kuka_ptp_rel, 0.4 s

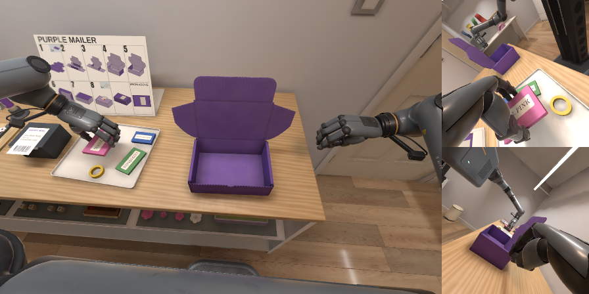R joints 10 50 7 97 123 -92 -71, 475 -267 963, -1 57 -82, 0 82 57, 0, tips 16 47 122, 24 53 125, 6 52 125, -13 52 121. L joints 62 93 -79 88 141 -70 -103, 482 434 910, 7 0 -100, 8 100 0, 70, tips 17 -3 124, 27 -89 125, 6 -90 125, -16 -86 121. Torso joints 658. Base. Camera 123 6 1403, 59 4 -81, 8 -100 0

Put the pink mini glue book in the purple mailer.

R: PTP_REL {A1 0.07, A2 -0.02, A3 -0.07, A4 0.00, A5 -0.05, A6 0.04, A7 0.04}
R: SET_thumb({thumb_x 0.1, thumb_y 5.4, thumb_z -2.0})
R: SET_index({index_x 0.0, index_y -3.1, index_z -1.1})
R: SET_middle({middle_x 0.0, middle_y -1.3, middle_z -0.2})
L: PTP_REL {A1 1.35, A2 4.67, A3 2.17, A4 18.44, A5 -3.53, A6 8.47, A7 12.68}
L: GRIP(55.4)
